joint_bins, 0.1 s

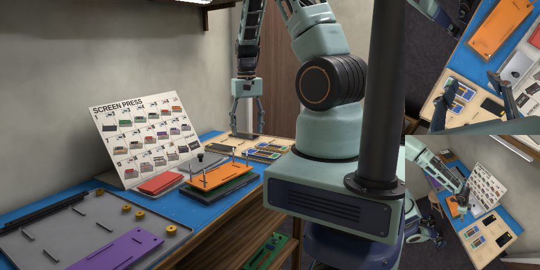R joints 22 26 -19 114 13 43 -5, 378 -267 146, 0 1 -100, 68 73 0, 81. Torso joints 430. Base. Camera -135 634 430, 60 -75 -28, -79 -61 -5

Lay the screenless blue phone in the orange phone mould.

138 133 132 120 128 129 108 149 128 128 128 128
